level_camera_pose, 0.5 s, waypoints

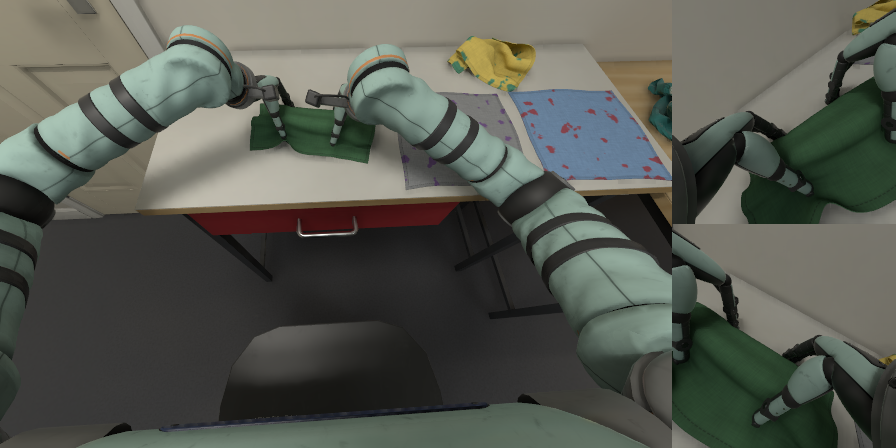R 6 378 395, -30 95 6, 12 -2 99, 78, tips 12 -5 105, 18 85 106, 3 85 105. L -98 377 407, 31 95 -2, -12 1 -99, 65, tips 13 0 106, 17 -75 108, 4 -82 106. Base. Head -3 52. Camera 1243, 1 91 41, 100 -1 0
R501594349470595506512498599078t500500500i500500500m500500500 L476594352531595498488501401065t500500500i500500500m500500500 B500500500 E500500

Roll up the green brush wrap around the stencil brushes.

R501594349470595506512498599057t500513502i499493502m500496500 L476595352531595498488501401049t500494501i500501499
